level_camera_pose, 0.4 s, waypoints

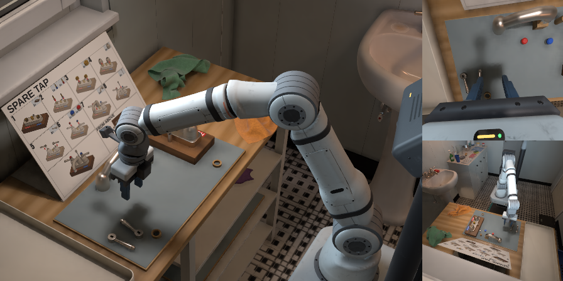R -184 1108 1033, -9 99 6, 53 0 85, 42. Base. Camera 1215, 1 67 74, 100 -1 0
R454777508491599506553500585042 B500500500

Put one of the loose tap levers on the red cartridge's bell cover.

R442790486500600500548500588042
